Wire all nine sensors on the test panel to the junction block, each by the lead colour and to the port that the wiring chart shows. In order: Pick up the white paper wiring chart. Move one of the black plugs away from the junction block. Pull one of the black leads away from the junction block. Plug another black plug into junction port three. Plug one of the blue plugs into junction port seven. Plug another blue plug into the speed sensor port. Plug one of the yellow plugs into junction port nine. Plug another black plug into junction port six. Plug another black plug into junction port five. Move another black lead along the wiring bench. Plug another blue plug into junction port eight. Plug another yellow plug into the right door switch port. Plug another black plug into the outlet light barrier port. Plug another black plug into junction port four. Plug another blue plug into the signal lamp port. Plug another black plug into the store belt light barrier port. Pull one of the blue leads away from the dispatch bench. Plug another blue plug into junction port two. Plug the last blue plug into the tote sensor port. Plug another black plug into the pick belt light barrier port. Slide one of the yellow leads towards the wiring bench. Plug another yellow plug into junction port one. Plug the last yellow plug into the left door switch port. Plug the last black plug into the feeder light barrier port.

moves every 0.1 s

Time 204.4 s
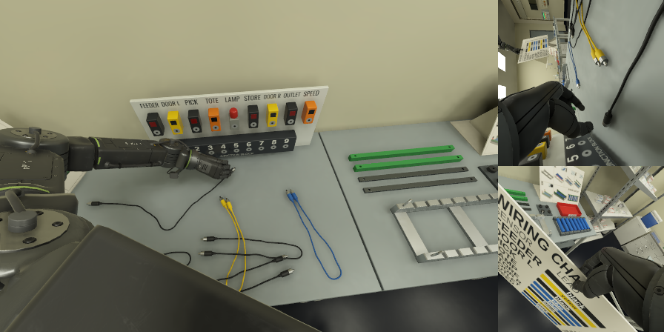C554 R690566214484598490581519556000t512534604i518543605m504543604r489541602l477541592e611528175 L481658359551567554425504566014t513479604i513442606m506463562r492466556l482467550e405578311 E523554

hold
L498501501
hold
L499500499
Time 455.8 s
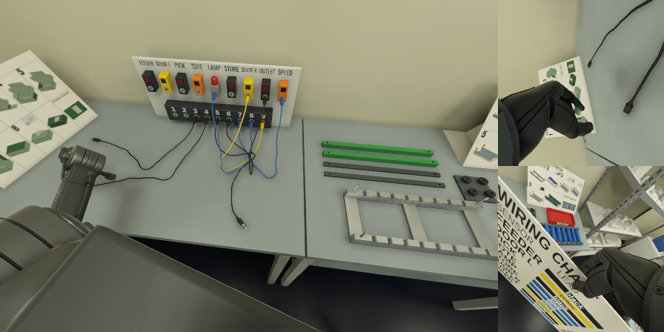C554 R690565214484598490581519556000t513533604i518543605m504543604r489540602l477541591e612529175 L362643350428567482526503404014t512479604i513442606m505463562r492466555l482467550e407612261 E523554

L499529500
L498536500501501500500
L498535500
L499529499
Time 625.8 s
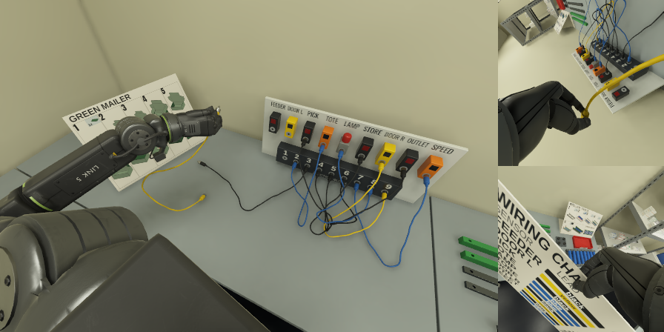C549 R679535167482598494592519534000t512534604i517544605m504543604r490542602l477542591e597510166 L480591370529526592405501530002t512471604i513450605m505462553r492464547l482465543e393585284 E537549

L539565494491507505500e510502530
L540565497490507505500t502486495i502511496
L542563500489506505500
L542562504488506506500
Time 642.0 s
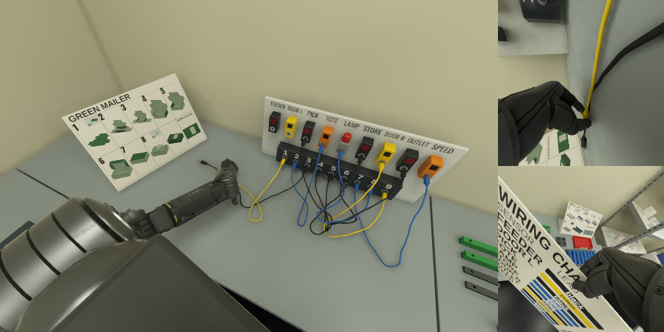C549 R679535167482598494592519534000t513534604i518544605m503543604r489540602l477542591e596510166 L475669390442567547439503421002t512473604i514452606m506463554r492466548l482466543e435616302 E537549

L499476500
L498471500
L498474500
L498483500r499499499l500499500
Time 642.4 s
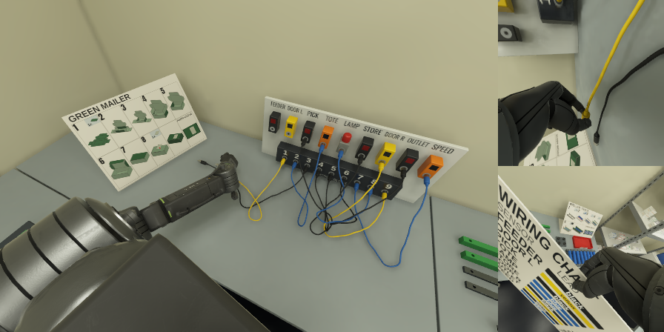C549 R679535167482598494592519534000t513534604i518543605m503543604r489540602l477542591e596510166 L475660390443567547439503421003t512473604i514452606m506462553r492465547l482466543e432614303 E537549

hold
hold
Rt501530483r502493497
hold
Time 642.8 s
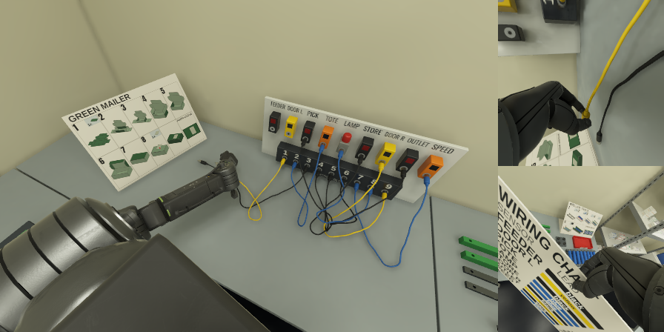C549 R679535167482598494592519534000t513533604i518543605m503543604r490540602l477542591e596510166 L475659390442567547439503421003t512473604i514452606m506462553r491465547l482465543e431614303 E537549

L499500499
L502495496500505500500
L507489492500510500500
L513480486500518500500
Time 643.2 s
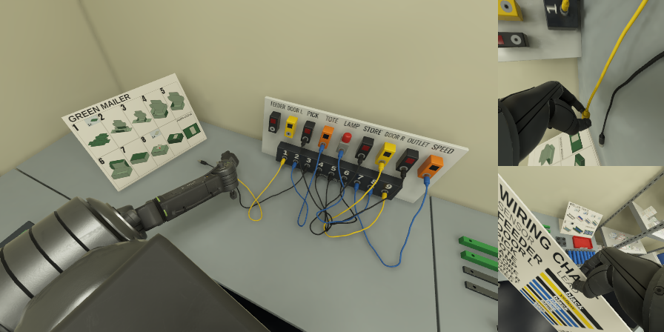C549 R679535167482598494592519534000t513533604i518543605m503543604r490540602l477542591e596510166 L477657389446567551434503425003t512473604i514452606m506462553r491465547l482465543e429613303 E537549

L518473481499524500500
L521468478499528501500
L523466477499530501500
L523466477499531501500e468459517
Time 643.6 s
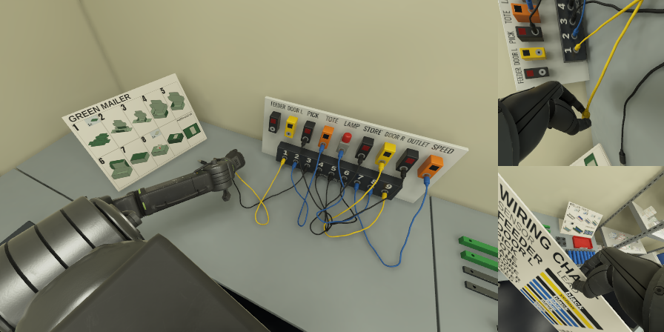C549 R679535167482598494592519534000t513533604i518543605m503543604r490540602l477542591e596510166 L484648383461567563416502446003t512473604i514452606m506462553r491465547l482465543e419605304 E537549

L524466477499532500500
L526467479499532500500
L529468483499532500500
L533470487499532500500
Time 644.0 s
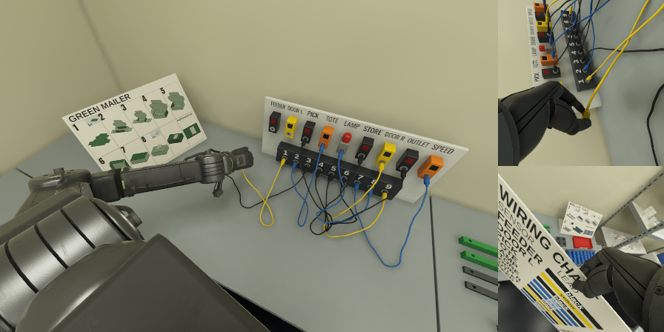C549 R679535167482598494592519534000t513533604i518543605m503543604r490540602l477542591e596510166 L496636376489567574401500484003t512473604i514452606m506462553r491465547l482465543e411591311 E537549

L537471493499532500500
L541473498499531500500
L545475504499531500500
L547478511499529499500
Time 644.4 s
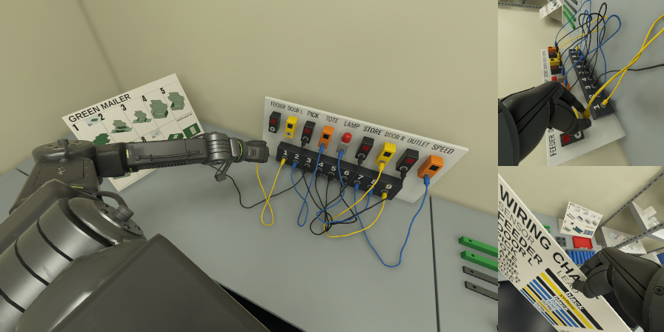C549 R679535167482598494592519534000t513533604i518543605m503543604r490540602l477542591e596510166 L511627374515568572402499521003t512473604i514452606m506462552r491465547l482465543e414581321 E537549

L547481518500527499500
L542486524500521499500
L535492527500515499500
L526497527500508499500
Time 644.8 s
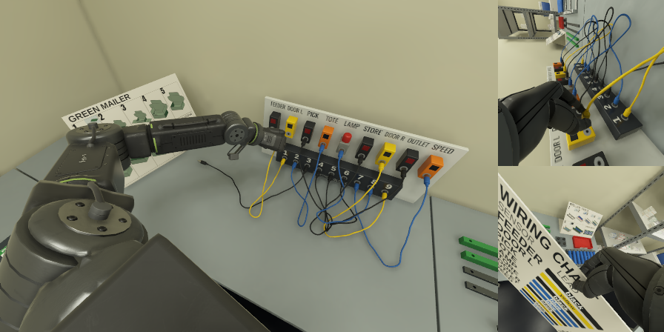C549 R679535166482598494592519534000t513533604i518543605m503543604r490540602l477542591e596510165 L526624382531568567410499543003t512473604i514452606m506462552r491465547l482465543e426579330 E537549

L518500525500504499500
L510501517
hold
hold
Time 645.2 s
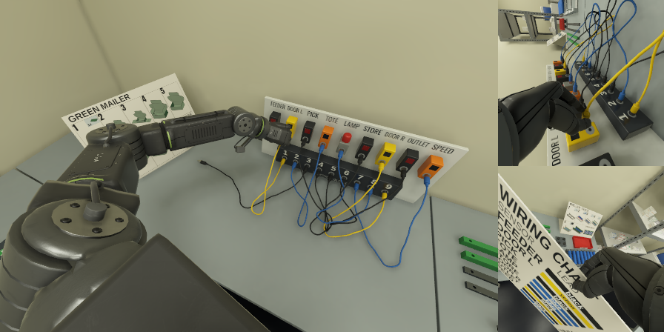C549 R679535166482598494592519534000t513533604i518543605m503543604r490540602l477542591e596510165 L530624387533568566411500545003t512473604i514452606m506462552r491465547l482465543e433581333 E537549

hold
hold
hold
hold
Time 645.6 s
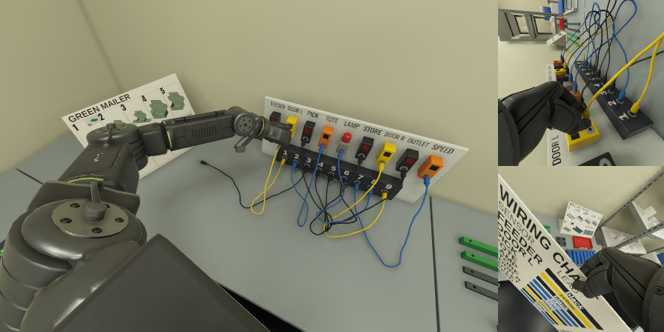C549 R679535166482598494592519534000t513533604i518543605m503543604r490540602l477542591e596510165 L530624387533568566410500545003t512473604i514452606m506462552r491465547l482465543e433581333 E537549

hold
hold
hold
L500503502500499500500
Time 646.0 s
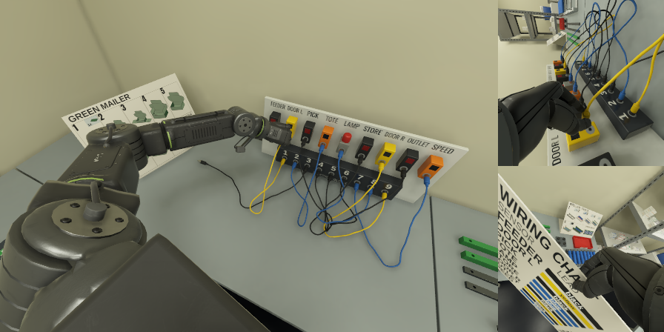C549 R679535166482598494592519534000t513533604i518543605m503543604r490540602l477542591e596510165 L530624387533568566410500544003t512473604i514452606m506462552r491465547l482465543e433581333 E537549

L502506505500497500500
L503509507500496500500
L504509507500496500500
L503507506500497500500
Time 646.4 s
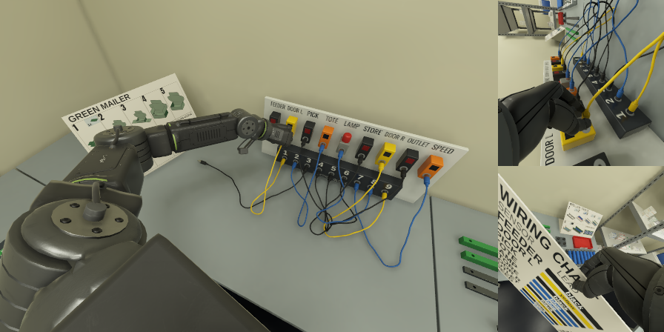C549 R679535166482598494592519534000t513533604i518543605m503543604r490540602l477542591e596510165 L531627389530568567409500541003t512473604i514452606m506462552r491465547l482465543e435582333 E537549

L502504505
L501502505
L501500505500499499500
L501500505
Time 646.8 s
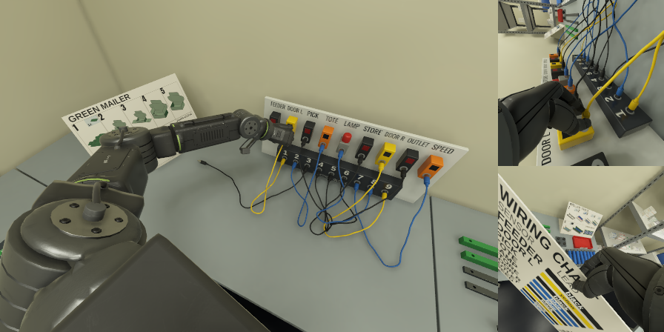C549 R679535166482598494592519534000t513533604i518543605m503543604r490540602l477542591e596510165 L532628391529568568408500540003t512473604i514452606m506462552r491465547l482465543e437583333 E537549

L501500505
L501500505
L501499505
hold
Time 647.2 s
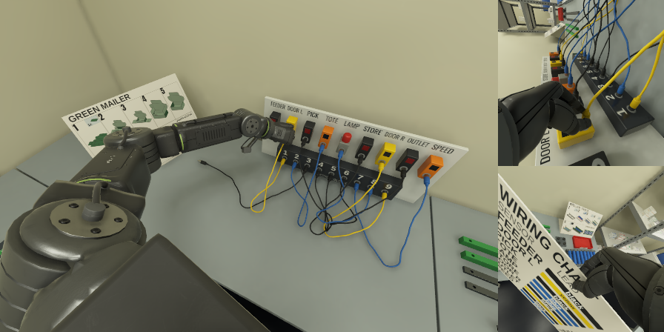C549 R679535166482598494592519534000t513533604i518543605m503543604r490540602l477542591e596510165 L533628393529568568408500539003t513473605i514452606m506462552r491465547l482465543e439584334 E537549

hold
L499500502
hold
hold
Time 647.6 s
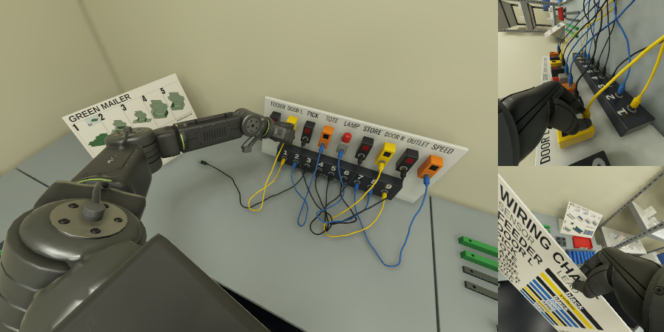C549 R679535167482598494592519534000t513533604i518543605m503543604r490540602l477542591e596510166 L534628394529568568408500539003t513473605i514452606m506462552r491465547l482465543e440584334 E537549

hold
hold
hold
hold
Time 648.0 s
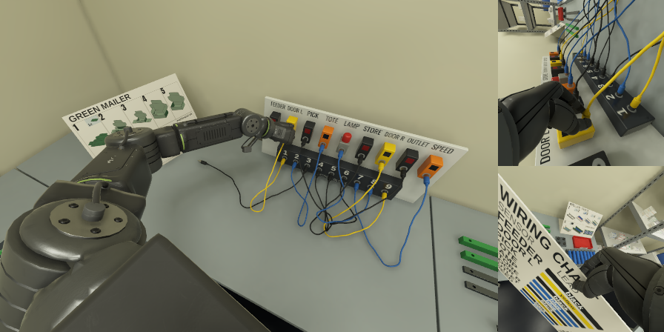C549 R679535167482598494592519534000t513533604i518543605m503543604r490540602l477542591e596510166 L534628394529568568408500539003t513473605i514452606m506462552r491465547l482465543e440584334 E537549

hold
Lt501481493i503520492r500499500
L498500502t502471487i505529485m500500501
L499500505t504466483i507533480
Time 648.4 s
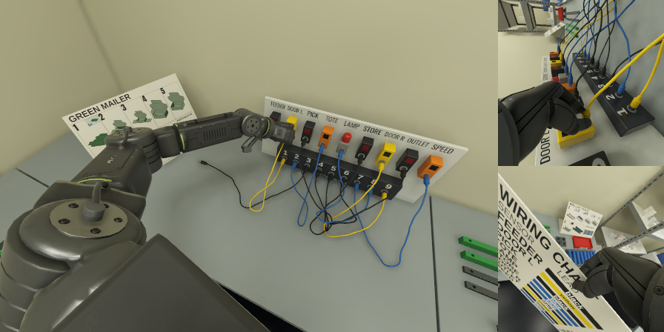C549 R679535167482598494592519534000t513533604i518543605m503543604r490540602l477542591e596510166 L534628394529568568408500539002t513473605i514453606m506462553r491464547l482465543e440584334 E537549

L499500508i507533479
L500500510
L500500511t504466482m500500499
hold
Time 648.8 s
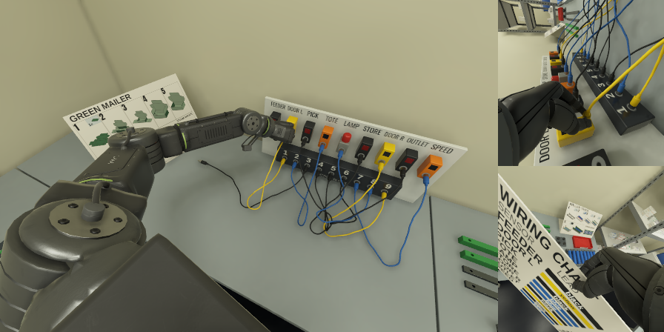C548 R679535167482598494592519534000t513533604i518543605m503543604r490540602l477542591e597510167 L534628396529568567408500540002t513473605i514454606m506462553r491464547l482465543e441585335 E537549

L500500509
hold
hold
hold
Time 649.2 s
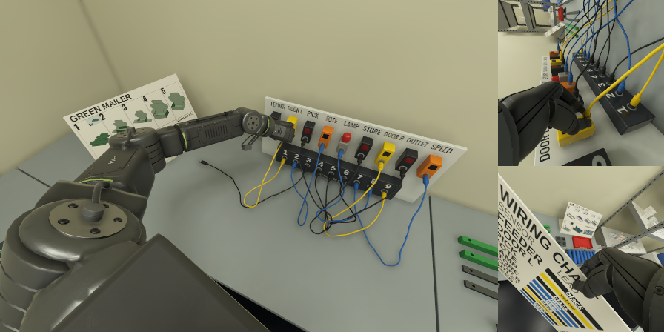C548 R679535167482598494592519534000t513533604i518543605m503543604r490540602l477542591e596510167 L534628396529568567408500540002t513473605i514454606m506462552r491464547l482465543e442585336 E537549

hold
hold
hold
L500500506
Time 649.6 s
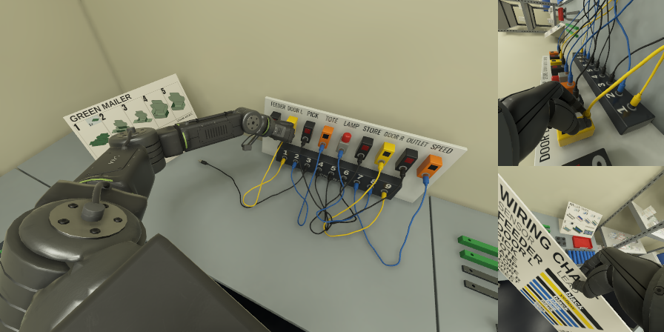C548 R679535167482598494592519534000t513533604i518543605m503543604r490540602l477542591e596510167 L534628396529568567408500540002t513473605i514454606m506462552r491464547l482465543e442585336 E537549

L499500503
hold
L499501503
hold
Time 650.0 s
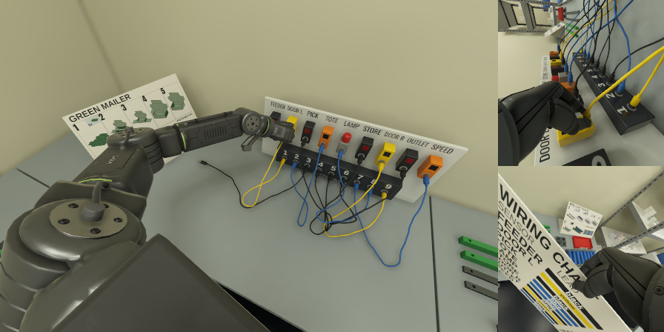C549 R679535167482598494592519534000t513533604i518543605m503543604r490540602l477542591e596510166 L534628395529568567408500539002t512473605i514454606m506462552r491464547l482465543e441584335 E537549

hold
L500500505
L501500506
L502500508
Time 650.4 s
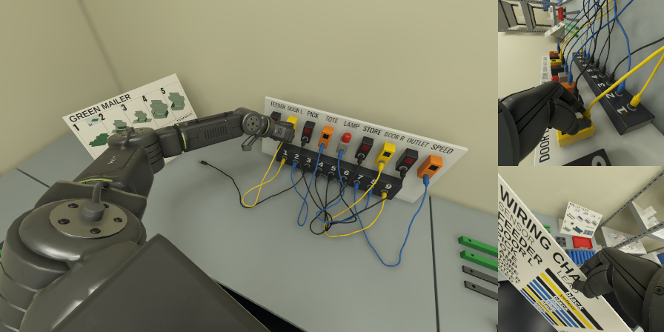C549 R679535167482598494592519534000t513533604i518543605m503543604r490540602l477542591e596510166 L534628395529568567408500540002t512473605i514454606m506462552r491464547l482465543e441584335 E537549

L503500508
hold
L502500508
hold
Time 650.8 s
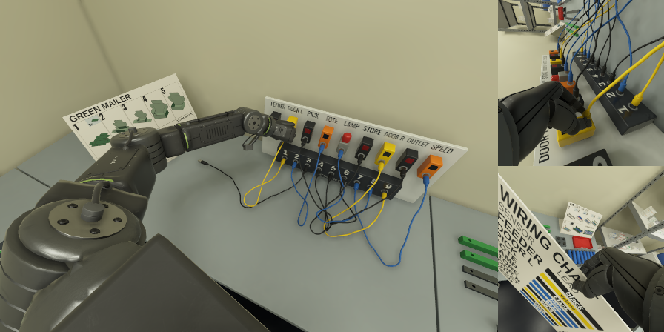C549 R679535167482598494592519534000t513533604i518543605m503543604r490540602l477542591e596510166 L535628396529568567408500539002t513473605i514454605m506462552r491464547l482465543e442585335 E537549

hold
hold
hold
hold
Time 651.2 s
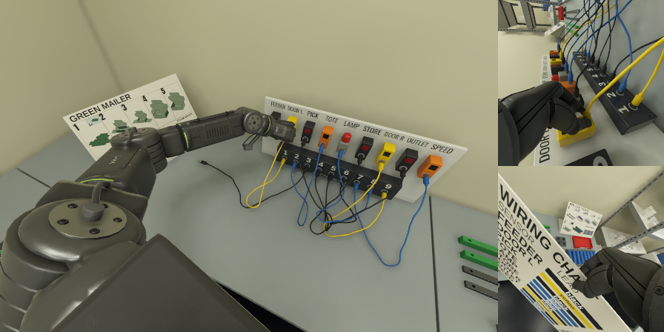C549 R679535167482598494592519534000t513533604i518543605m503543604r490540602l477542591e596510167 L535628396529568567408500539002t513473605i514454606m506462552r491464547l482465543e442585335 E537549

hold
L499501503
L498500500
L497500497
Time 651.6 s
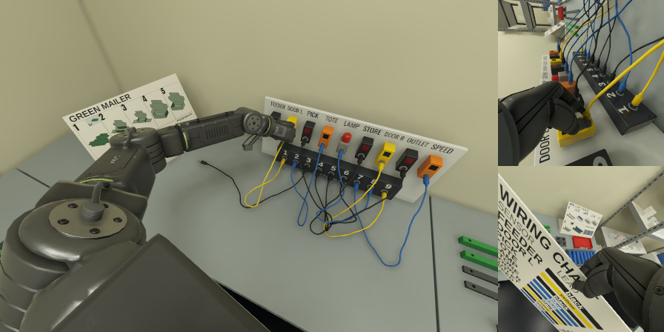C549 R679535167482598494592519534000t513533604i518543605m503543604r490540602l477542591e596510166 L534628395529568568408500539002t512473605i514454606m506462552r491464547l482465543e442585335 E537549

L496500495
hold
hold
hold
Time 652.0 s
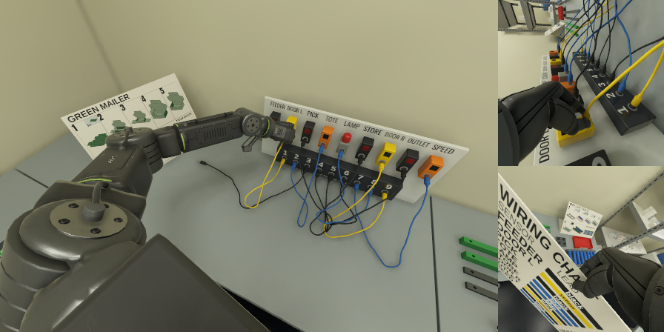C549 R679535166482598494592519534000t513533604i518543605m503543604r490540602l477542591e596510165 L534628394529568568408501539002t511473605i514454606m506462552r491464547l482465543e440584333 E537549

L498499498t505473488i505525486
L499499500t502490498i502509497
L500499501t500501500i500499500
Lt500501500
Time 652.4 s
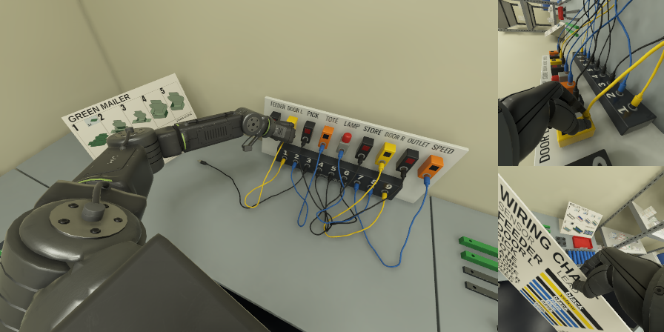C549 R679535166482598494592519534000t513533604i518543605m503543604r490540602l477542591e596510165 L534628395529568568408500539005t511475605i514452606m506462552r491464547l482465543e440584334 E537549

Lt500501499i499499499
Lt500502499i499499499
Lt500504499i499494499m500500501r500501501l500500501
L498498499t501507500i499489500m500500502r500500503l500501503
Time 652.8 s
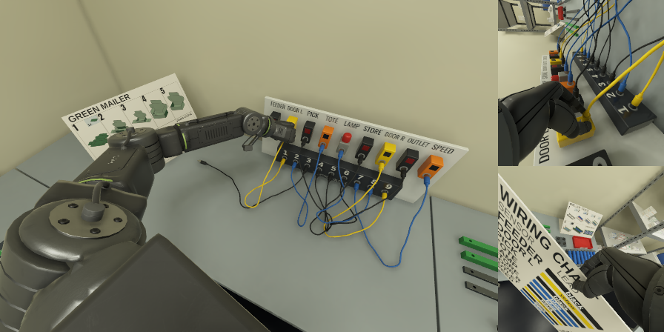C549 R679535166482598494592519534000t513533604i518543605m503543604r490540602l477542591e596510165 L534628395529568568408500539010t511478604i513448605m506462553r491464548l482465544e441584334 E537549

L496491496t501504500i499492500m500501506r500500504l500501502
L493484493500499500500t501500500m500503505r500501503l501502504
L485483492500495500500m500502505r500503504l500500503
L476488493500489500500r500502503
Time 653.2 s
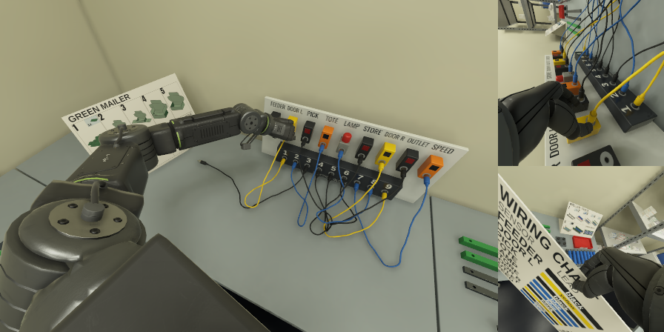C549 R679535166482598494592519534000t513533604i518543605m503543604r490540602l477542591e596510165 L532624393528568568407500538014t512480604i512442605m506465558r492466552l482467547e437582334 E537549

Rt500529484r501493495 L464500497500481499500r500501503l500500501
L456510501500474499500m499500502l500500501
L450517505500470499500
Rm501496498r500495496 L448519506501468499500
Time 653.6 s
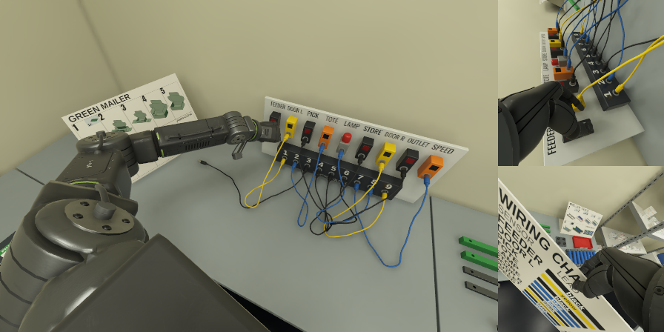C549 R679535166482598494592519534000t512533604i518543605m503543604r490540601l477542591e596510165 L517627394506568573400501508013t512479604i512442605m505465561r492467555l482466549e428583330 E537549

L447520508501468499500m500499501r500500501l501500501
L447520508501467499500
Rr501496498 L447521508501467499500i500501500
L447521508501467500500m500499501l500501501
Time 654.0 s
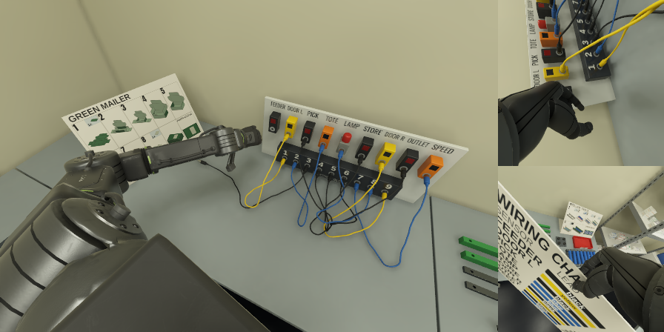C549 R679535166482598494592519534000t512533604i518543605m503543604r489541601l477542591e596510165 L499634396480568571404502471013t512479604i512442605m505464561r492467556l482466550e422590322 E537549

L446522508501467500500
L446522508501467500500
L446522508501467500500
L446522508500467500500
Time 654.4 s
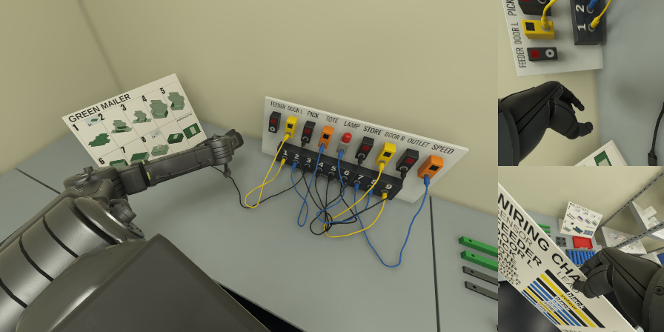C549 R679535166482598494592519534000t512533604i518543605m503543604r489541601l477542591e596510166 L480641399456567559422503438014t512479604i512442605m505464562r492467556l482467550e421596317 E537549

L447522508500467500500
L448521508500468501500
L456518507500473501500
L466514505500480501500
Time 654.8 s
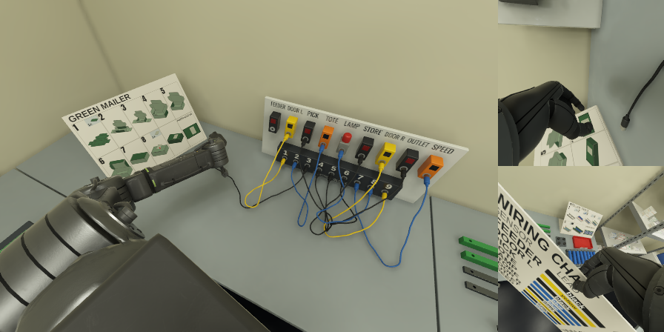C549 R679535167482598494592519534000t512533604i518543605m503543604r489541601l477542591e596510165 L464647402438567541447504415014t512479604i512442605m505464562r492467556l482467550e424601314 E537549

L479509502500488500500
hold
hold
hold
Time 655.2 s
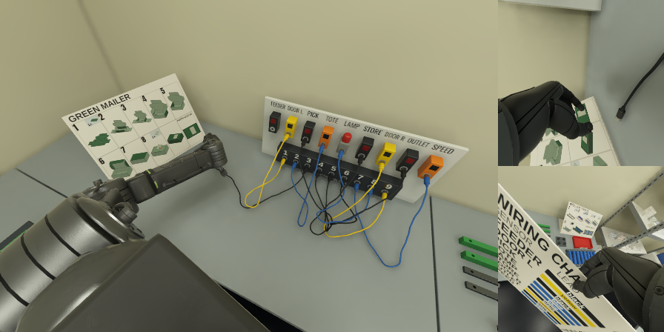C549 R679535166482598494592519534000t512533604i518543605m503543604r489541601l477542591e596510165 L460649402436567537454504411014t512479604i512442605m505464562r492467556l482467550e425602314 E537549

hold
L499500500
L502499500e505505498
L509496499500502499500e510513492
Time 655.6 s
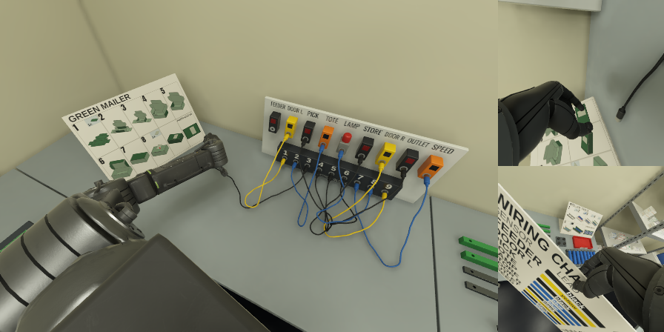C549 R679535167482598494592519534000t512533604i518543605m503543604r489541601l477542591e596510165 L460649402435567536454504411014t512479604i512442605m505464562r492467556l482467550e426603314 E537549

L515491498500504498500e516523484
L514487496501504497500e522532475
L503486494e527537467
Rt502530483i498477486r501496498 L486490490501499500500e529537461
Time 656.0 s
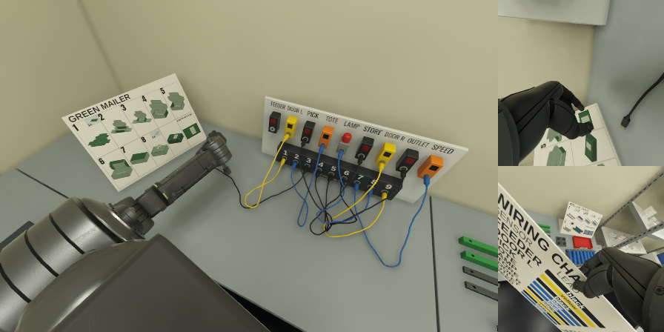C549 R679535166482598494592519534000t512533604i518543605m503543604r489541601l477542591e596510165 L465645401439569539450506413014t512479604i512442605m505464562r492467556l482467550e432612306 E537549

L471495487500497503500e527532461
L467500487499495504500e522524467
L474502490e515515478
hold
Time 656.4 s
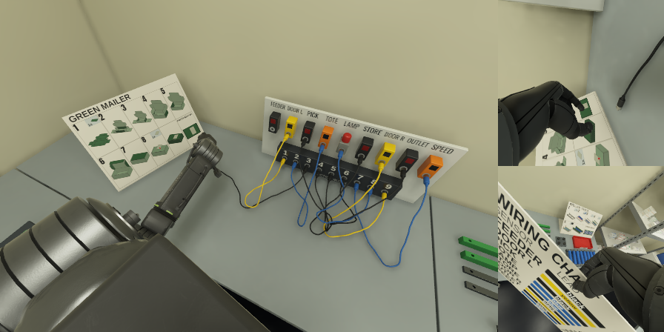C549 R679535167482598494592519534000t512534604i517543605m503543604r489541601l477542591e596510166 L456645397436568536454503411014t512479604i512442605m505464562r492467556l482467550e439621295 E537549

L494501498
hold
hold
hold
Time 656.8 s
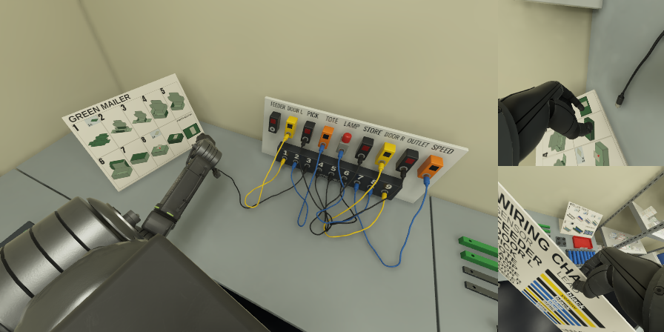C549 R679535167482598494592519534000t512534604i517543605m503543604r489541601l477542591e596510165 L455645397435567536454503411014t512479604i512442605m505464562r492467556l482467550e440622294 E537549

L500508503
L502517506
L505528511
L506535514
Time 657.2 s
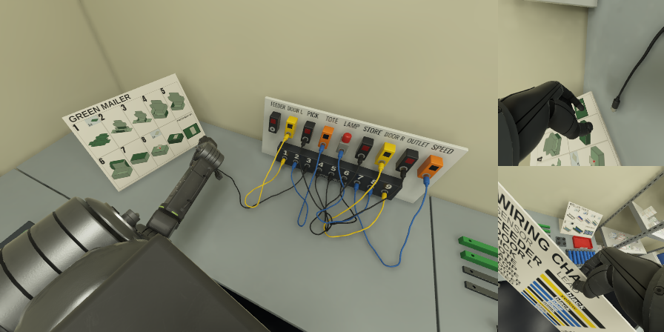C549 R679535167482598494592519534000t512534604i517543605m503543604r489541601l477542591e596510166 L456651399435567536454503411014t512479604i512442605m505464562r492467556l482467550e442622295 E537549

L506534514501500500500
L505528511
L502517506
hold
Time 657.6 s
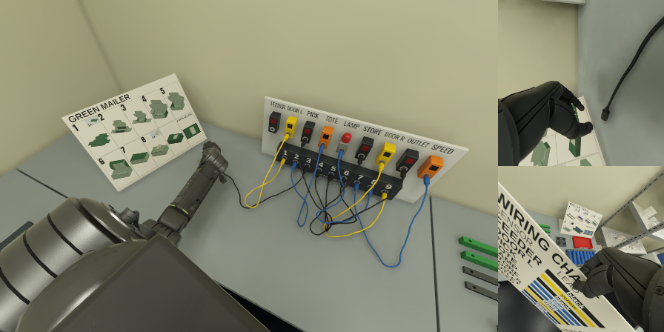C549 R679535166482598494592519534000t512534604i517543605m503543604r489541601l477542591e596510165 L458660403435566536455503411014t512479604i512442605m505464562r492467556l482467550e447622298 E537549

hold
hold
hold
hold
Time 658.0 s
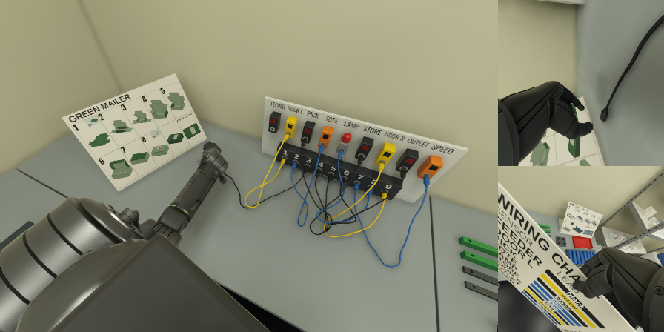C549 R679535167482598494592519534000t512534604i517543605m503543604r489541601l477542591e596510165 L458660403435567536454504411014t512479604i512442605m505464562r492467556l482467550e447622298 E537549

L495507502
L492515504
L490521504499499500500
L492522504
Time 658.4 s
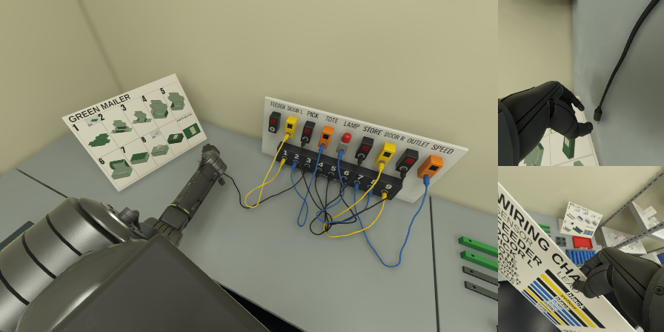C549 R679535167482598494592519534000t512534604i517543605m503543604r489541601l477542591e596510165 L456665404434567536455503411014t512479604i512442605m505464562r492467556l482467550e448621299 E537549

L494520502
L497517501
L498511500
hold
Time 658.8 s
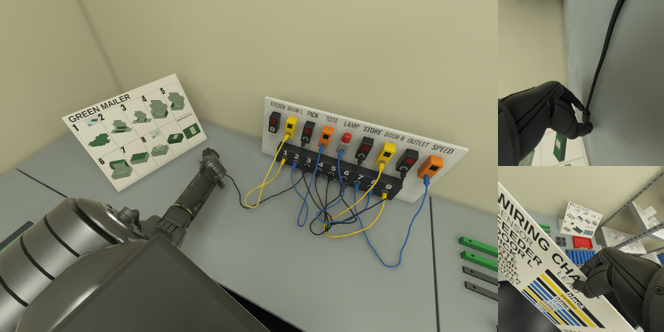C549 R679535166482598494592519534000t512534604i517543605m503543604r489541601l477542591e596510165 L455670404434567535455503411014t512479604i512442605m505464562r492467556l482467550e450621300 E537549

Rr501497499
hold
hold
hold
